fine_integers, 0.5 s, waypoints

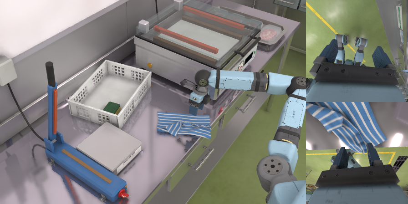R 221 -751 953, 11 7 -99, -68 -73 -12, 52. L 575 -14 1031, 0 0 -100, 0 -100 0, 94. Camera 609 420 2071, -11 -74 -66, -99 15 1
22140,-75129,95306,-28238,11156,-1143,5192,57520,-1407,103065,-31410,0,-1,9400

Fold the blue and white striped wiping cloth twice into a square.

26331,-75943,92388,-31120,4335,-9,5594,57526,-1398,103067,-31411,1,6,9400
